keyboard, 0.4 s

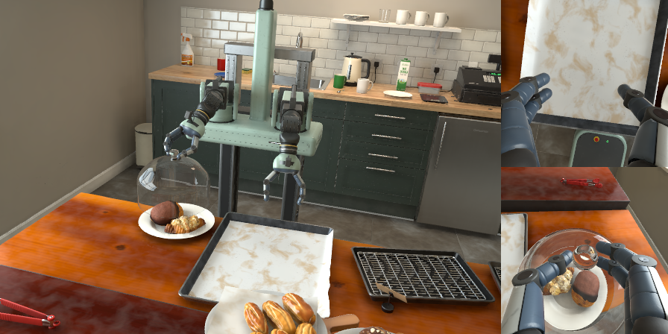R -225 532 1453, -45 58 -68, -88 -19 42, 29, tips 0 -23 145, 12 23 146, -12 22 146. L 146 639 1364, -5 91 -42, -99 0 11, 92, tips 0 55 146, 12 -54 147, -12 -54 147. Camera 811, 2 36 93, 100 -6 0

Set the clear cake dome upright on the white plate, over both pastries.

R> d3 f37 w1 x15
